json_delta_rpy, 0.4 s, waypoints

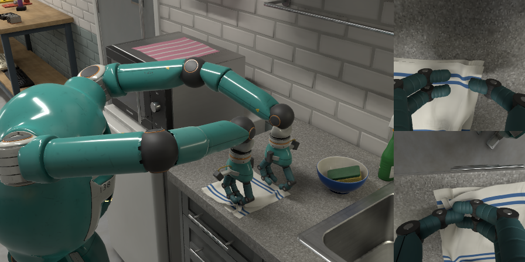R 519 16 25, -2 2 -100, -71 70 2, 0, tips 0 -3 128, 12 0 130, -12 1 130. L 626 116 21, 0 1 -100, 72 -70 0, 23, tips 0 21 130, 12 -19 130, -12 -19 130. Camera 600 -1042 805, -16 87 -46, 99 17 -2

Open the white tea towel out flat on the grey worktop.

{"right": {"position": {"x": 0.1, "y": -0.2, "z": -0.2}, "thumb": {"thumb_x": 0.0, "thumb_y": 4.9, "thumb_z": -3.4}, "index": {"index_x": 0.0, "index_y": -3.4, "index_z": -2.0}, "middle": {"middle_x": 0.0, "middle_y": -5.6, "middle_z": -3.1}}, "left": {"position": {"x": 1.3, "y": -1.5, "z": -4.7}, "grip": 0.19, "thumb": {"thumb_x": 0.0, "thumb_y": 0.4, "thumb_z": 0.1}, "index": {"index_x": 0.0, "index_y": -0.9, "index_z": 0.0}, "middle": {"middle_x": 0.0, "middle_y": -0.7, "middle_z": 0.8}}}
